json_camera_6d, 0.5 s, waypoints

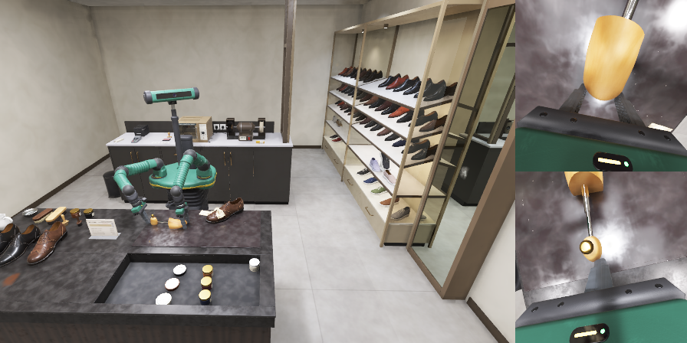R -758 347 1760, 32 86 39, -3 43 -90, 0. L -492 363 1753, 13 90 42, 3 -42 91, 59. Base. Camera 2045, 0 -91 -43
{"right": {"position": [-0.758, 0.347, 1.760], "rotation": [0.946, -0.278, -0.163, -0.031, 0.426, -0.904], "gripper": 0.000}, "left": {"position": [-0.492, 0.363, 1.753], "rotation": [-0.991, 0.107, 0.080, 0.027, -0.424, 0.905], "gripper": 0.059}, "base": [0.000, 0.000, 0.000]}

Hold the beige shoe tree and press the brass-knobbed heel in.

{"right": {"position": [-0.767, 0.347, 1.762], "rotation": [0.938, -0.301, -0.173, -0.031, 0.425, -0.905], "gripper": 0.000}, "left": {"position": [-0.503, 0.364, 1.755], "rotation": [-0.993, 0.083, 0.079, 0.037, -0.424, 0.905], "gripper": 0.053}, "base": [0.000, 0.000, 0.000]}
